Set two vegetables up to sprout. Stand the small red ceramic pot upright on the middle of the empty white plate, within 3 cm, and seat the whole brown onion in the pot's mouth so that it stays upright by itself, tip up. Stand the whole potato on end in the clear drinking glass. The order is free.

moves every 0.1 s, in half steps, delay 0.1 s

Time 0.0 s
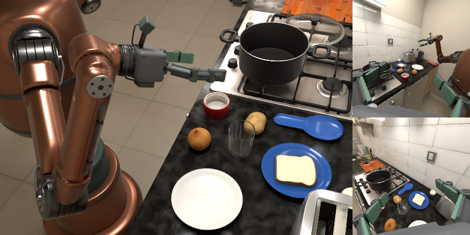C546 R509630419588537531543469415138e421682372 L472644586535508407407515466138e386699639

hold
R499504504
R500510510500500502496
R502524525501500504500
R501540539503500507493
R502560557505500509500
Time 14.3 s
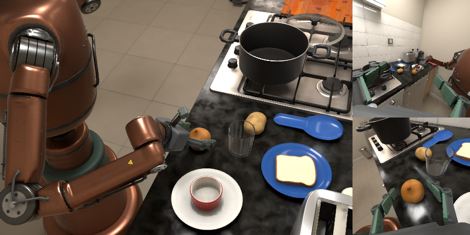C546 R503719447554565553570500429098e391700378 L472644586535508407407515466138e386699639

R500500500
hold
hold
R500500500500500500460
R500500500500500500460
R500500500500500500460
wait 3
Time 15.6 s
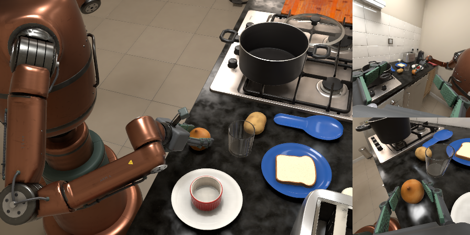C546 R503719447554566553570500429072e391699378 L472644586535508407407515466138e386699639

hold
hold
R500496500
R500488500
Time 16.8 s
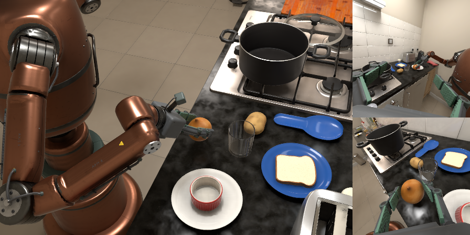C546 R504701441560566545559500419071e394692373 L472644586535508407407515466138e386699639

R500470486
hold
R499494496500502498500
R500498500
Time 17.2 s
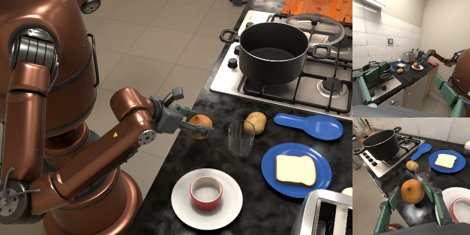C546 R504697439563566540554500416071e394689372 L472644586535508407407515466138e386699639

hold
hold
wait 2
R499498494500504500500
R500498488500508500500
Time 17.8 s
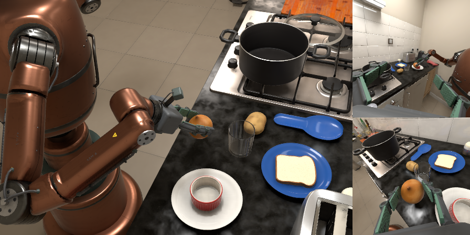C546 R504697439564565540553500415071e394690372 L472644586535508407407515466138e386699639

R500500476500514500500
R502502464500520500500
R503502448500528500500
R503502436500536500500
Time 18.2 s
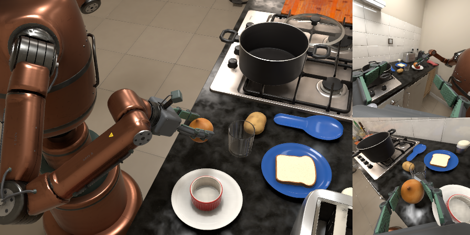C546 R504697435567565535546500411071e392690372 L472644586535508407407515466138e386699639

R503506427500542500500
R504508421500544500500
R504510419500546500500
R505508418500546500500
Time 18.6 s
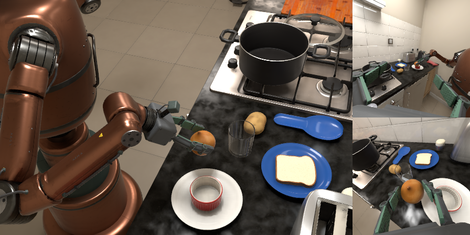C546 R505698423573565519524500403071e388691373 L472644586535508407407515466138e386699639

R505510418500546500500
R504512419498546500500
R504514421498544500500
R503518427498544500500
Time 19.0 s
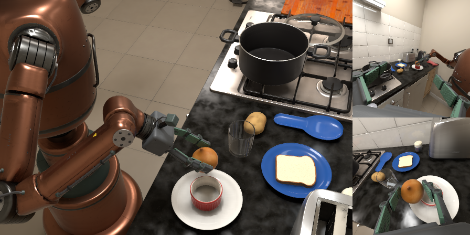C546 R506700409576565499499500400071e385693374 L472644586535508407407515466138e386699639

R501528437500538500500
R501536449500532500500
R500542464500522500500
R500544476500514502500
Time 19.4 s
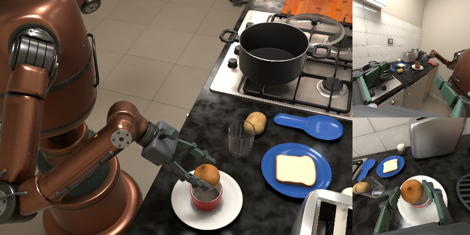C546 R506705399574565483477500403071e385696376 L472644586535508407407515466138e386699639

R500542488
R499534494
R498524498
R498514500500500500515
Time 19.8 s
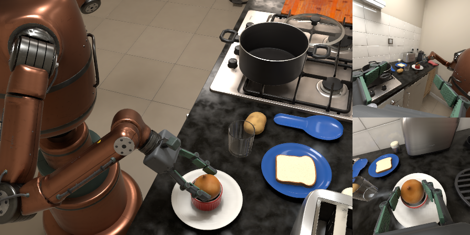C546 R507712397572566480473500404071e384700379 L472644586535508407407515466138e386699639

R500508502
hold
R500502500
hold
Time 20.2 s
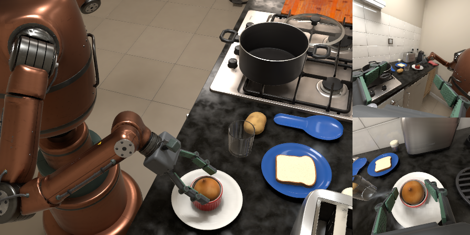C546 R507713397573566480473500404086e383700380 L472644586535508407407515466138e386699639

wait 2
R496492501
R491484503
R488468508500498500500
R487456514500496500500
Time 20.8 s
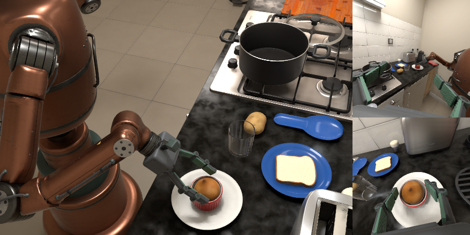C546 R506712397573566480473500404086e383700379 L472644586535508407407515466138e386699639

R493442525500488502500
R502436537499482506500
R520438550497472508500
R536448561496464509505
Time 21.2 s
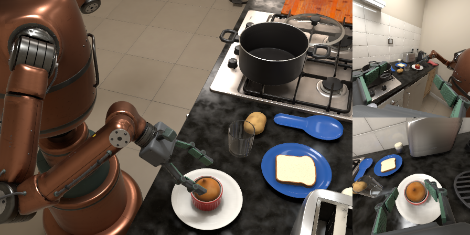C546 R505703401573567485480499402086e388694375 L472644586535508407407515466138e386699639

R551462570496458511500
R559472578498456512500
R565484583498454512497
R568492585496452511500
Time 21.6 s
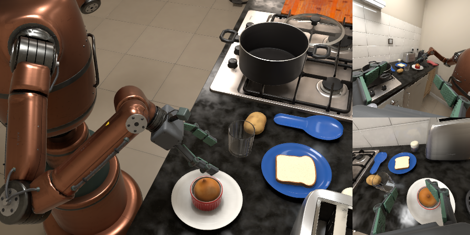C546 R513696413570571500503496400091e403686371 L472644586535508407407515466138e386699639

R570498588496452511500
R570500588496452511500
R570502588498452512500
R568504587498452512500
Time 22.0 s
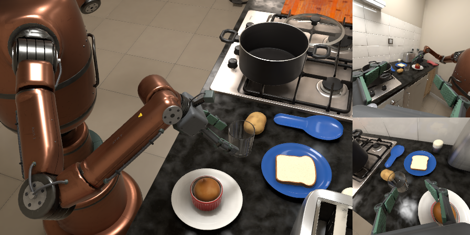C546 R523696425564576514527495404088e416681370 L472644586535508407407515466138e386699639

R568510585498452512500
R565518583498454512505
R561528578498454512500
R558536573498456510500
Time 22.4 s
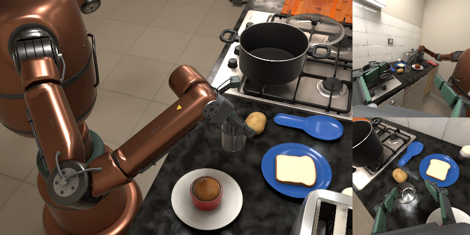C546 R535697439552581528552496415089e434675374 L472644586535508407407515466138e386699639

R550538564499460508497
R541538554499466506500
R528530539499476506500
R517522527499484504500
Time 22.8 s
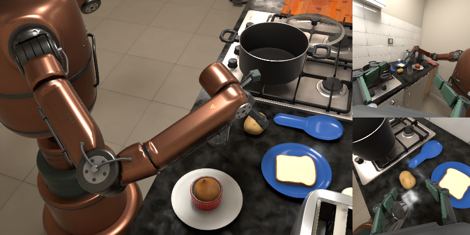C546 R543703450539584538571499429090e448675382 L472644586535508407407515466138e386699639

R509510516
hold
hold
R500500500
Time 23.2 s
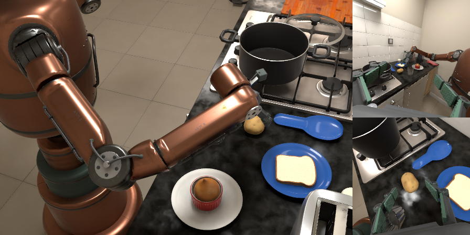C546 R546706454534585540576500434090e452676385 L472644586535508407407515466138e386699639

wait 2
R500502500502496498500
R500506500502492498500
R502512498505486497500
R504518499507478497500
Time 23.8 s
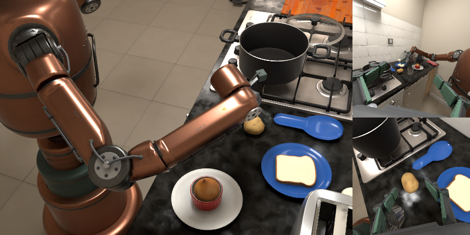C546 R546706454534584541577500436090e452677385 L472644586535508407407515466138e386699639

R506526499509470494500
R506532499511464494500
R506538499512462492500
R506542501511464494500
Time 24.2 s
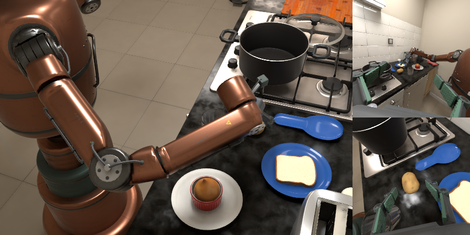C546 R547711453529581551587501450090e451682388 L472644586535508407407515466138e386699639

R507546505509470494500
R506546509507478495500
R506544511505486497500
R504540511e503526519
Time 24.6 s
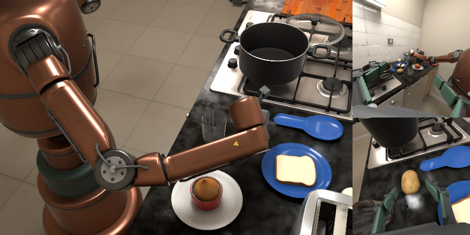C546 R548718454522577559594500465090e452686391 L472644586535508407407515466138e386699639

R503530509
R501520506
R499508504500500500500
R500504502
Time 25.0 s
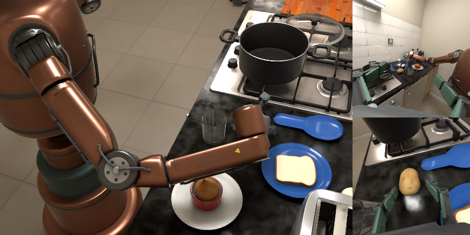C546 R549723456521577561595500468090e453690393 L472644586535508407407515466138e386699639

hold
R500500500
hold
hold
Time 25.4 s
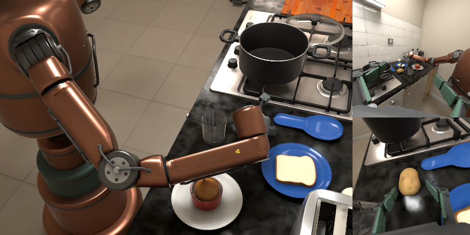C546 R549724456520577561595500468090e453690393 L472644586535508407407515466138e386699639

hold
R500498500500500500460
R500500500500500500460
R500498500500500500460
R498500500500500500460
R498498500500500500461
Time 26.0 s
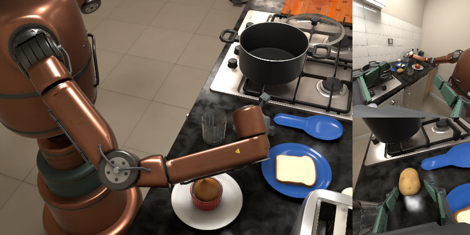C546 R549724456520577561595500468074e453690393 L472644586535508407407515466138e386699639

hold
R500500500
hold
hold
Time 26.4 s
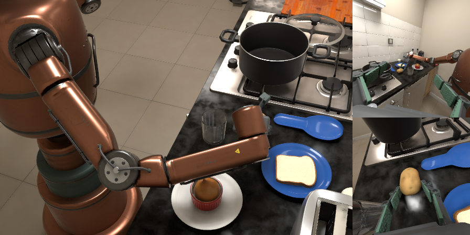C546 R549724456520577561595500468065e453690393 L472644586535508407407515466138e386699639

hold
R500498500
R500490500
R500478500
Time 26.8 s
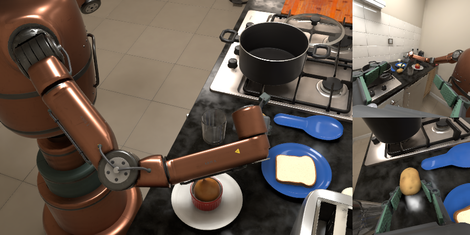C546 R549724456520577561595500468064e453690393 L472644586535508407407515466138e386699639

R498456500498498498500
R494432501496496497500
R490406500493492495500
R488386500489490494500
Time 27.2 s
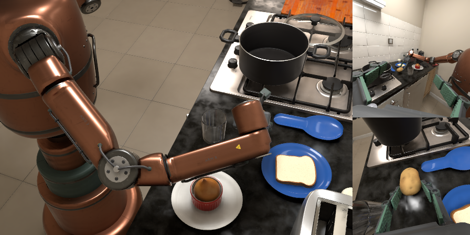C546 R549718456520577560595499469064e454687392 L472644586535508407407515466138e386699639

R484374501485486493500e527432486
R480372500481484493500e530428491
R480380500481484493500
R484396501483486493500
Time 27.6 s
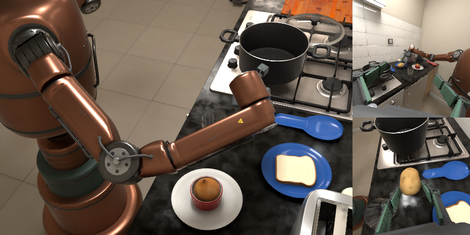C546 R546699456520581555597493475064e458676390 L472644586535508407407515466138e386699639

R486422500489490494500
R490446500493492495500
R494470499496496497500
hold
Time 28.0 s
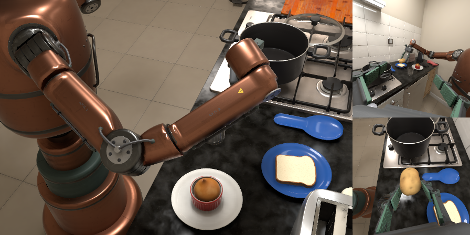C546 R544684456519585549598487483064e461666389 L472644586535508407407515466138e386699639

hold
hold
R498498500498498498500
R496498501494496497500
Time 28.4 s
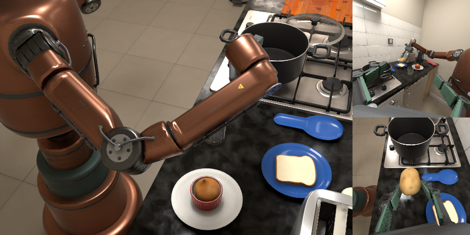C546 R544683456519585549598487484064e461666389 L472644586535508407407515466138e386699639

R492498501489492494500
R488498500483486493500
R482498499478480488500
R478498498472476487500
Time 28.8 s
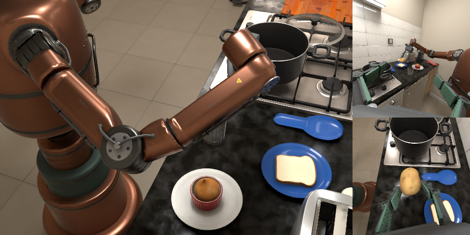C546 R542683456520588543598482492064e462663388 L472644586535508407407515466138e386699639

R474498499468474484500
R474498499466472484500
R473498501466472484500
R474498499466470484500
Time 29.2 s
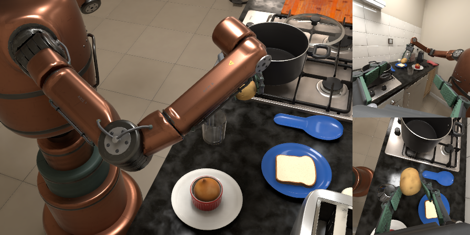C546 R538683456522593531596474509064e462659387 L472644586535508407407515466138e386699639

R474498499466472484500
R472498499464472484500e502474498
R472498499464472484500e504478501
R471498501464470484500
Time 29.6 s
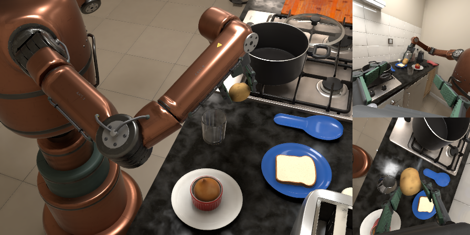C546 R534683456527595515590469530064e462654387 L472644586535508407407515466138e386699639

R474498499466470484500
R474498499466470484500
R474496499466472484500
R473496501464472484500
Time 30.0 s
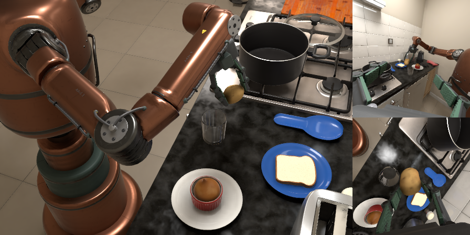C546 R529683456536593500579469553064e462649386 L472644586535508407407515466138e386700639

R473496501464472484500
R473498501464470484500
R474498499466470484500
R474498499464470484500
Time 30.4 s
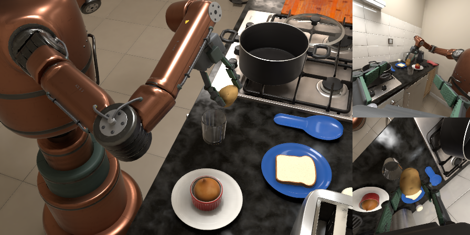C546 R525683456547588488566475571064e462646386 L472644586535508407407515466138e386700639

R474500499464472484500
R473500501464472484500
R473502501464472484500
R476502500466472484500
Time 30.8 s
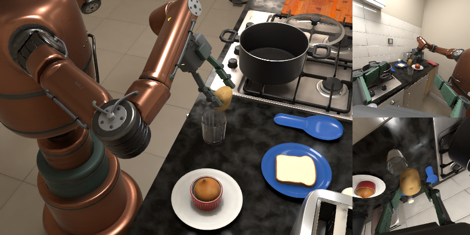C546 R521683456557579479551486585064e462643386 L472644586535508407407515466138e386700639

R476504500466472484500
R477506502468472486500
R479506502470476487500
R482504501475480490500
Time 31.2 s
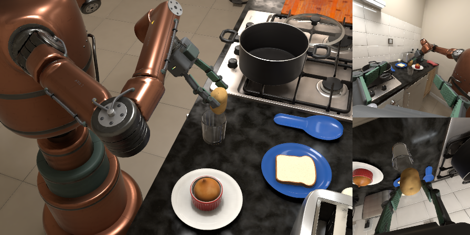C546 R517684456568569475536499593064e462642386 L472644586535508407407515466138e386700639

R486502500481486493500
R492502501489490494500
hold
R498500502496498497500
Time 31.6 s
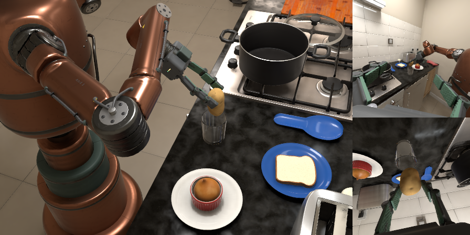C546 R516685456572564474529505595064e462642386 L472644586535508407407515466138e386700639

hold
R498498500
hold
hold
hold
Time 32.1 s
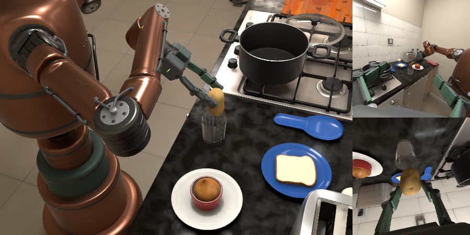C546 R515685456573563474529506595064e462642386 L472644586535508407407515466138e386700639

R496506501
R494514501500500498500
R489530502499500496500
R489544502
R489560502
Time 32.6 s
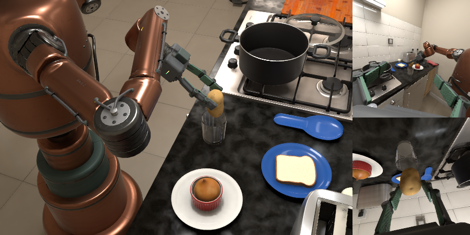C546 R514688456573562473529506595064e463644387 L472644586535508407407515466138e386700639

R494568501
R496564501
R498554502
R498538500
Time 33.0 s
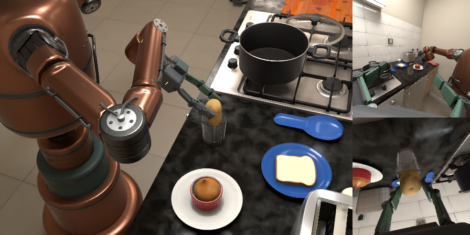C546 R514697456574562473529506595064e463649387 L472644586535508407407515466138e386700639

R498524502
hold
hold
hold
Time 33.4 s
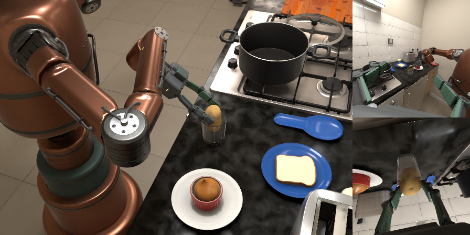C546 R514703456574562473529506595064e463652387 L472644586535508407407515466138e386699639

R500500500498500500515
hold
hold
hold
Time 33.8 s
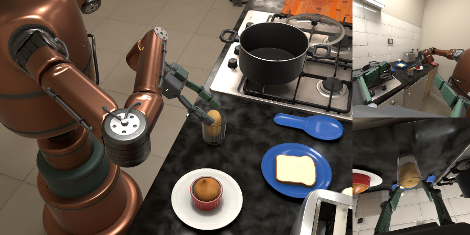C546 R514703457574561473529507595075e463652388 L472644586535508407407515466138e386700639

hold
hold
hold
R496492499
R494480501e499494496
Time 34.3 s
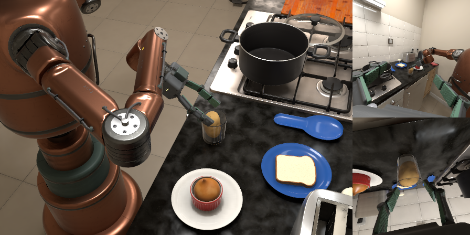C546 R514703457574561473529507595080e463652388 L472644586535508407407515466138e386700639

R491456503e501484496
R489436504e504474499
R489410504e506444499
R491392505500500500500e504422503 Le502502500
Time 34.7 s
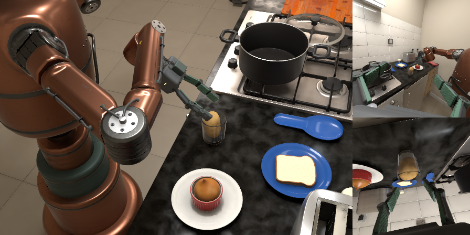C546 R512696457574562473529507595080e463650388 L472644586535508407407515466138e386699639

R493388503
R496400501e496430501
R498422500500500500500e494444499
R500444498e492456497
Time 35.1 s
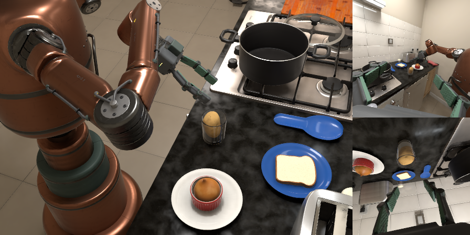C546 R511678457574562473529507596080e464638388 L472644586535508407407515466138e386700639

Re496474499
R500486500 L498500500
hold
hold
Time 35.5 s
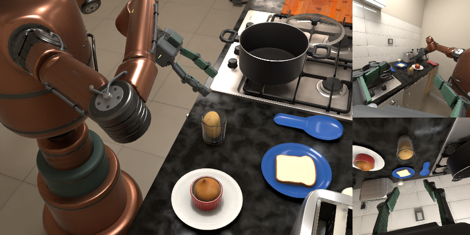C546 R511673457574561473529507596080e463632388 L472644586535508407407515466138e386699639

hold
hold
hold
hold
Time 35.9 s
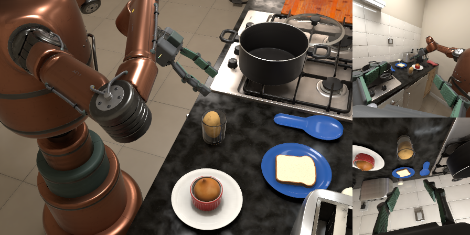C546 R511673457574561473529507595080e463632388 L472644586535508407407515466138e386699639

hold
hold
hold
hold
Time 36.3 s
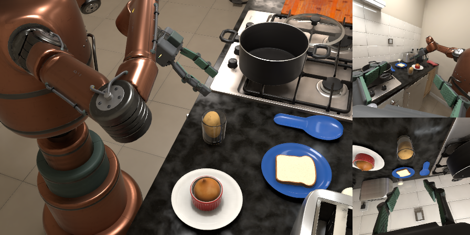C546 R511673457574561473529507595080e463632388 L472644586535508407407515466138e386699639

done
